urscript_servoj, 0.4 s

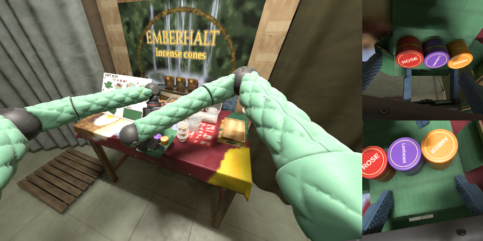R joints 99 20 -110 121 64 -99 139, 645 6 17, 46 -35 -81, -60 -80 0, 90. L joints 88 24 -90 91 -69 105 -150, 721 0 69, -46 10 -88, -59 -77 22, 110. Torso joints 456. Camera 147 -20 513, 80 -19 -57, -23 -97 0
servoj([1.7210, 0.3472, -1.9149, 2.1139, 1.1229, -1.7207, 2.4347]) # right
rq_move(47) # right
servoj([1.5372, 0.4112, -1.5717, 1.5853, -1.2030, 1.8273, -2.6197]) # left
rq_move(0) # left
set_torso([0.456])

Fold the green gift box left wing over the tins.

servoj([1.7237, 0.3528, -1.9090, 2.1144, 1.1318, -1.7195, 2.4240]) # right
rq_move(45) # right
servoj([1.6213, 0.3461, -1.6890, 1.5421, -1.0990, 1.8592, -2.6146]) # left
rq_move(1) # left
set_torso([0.445])
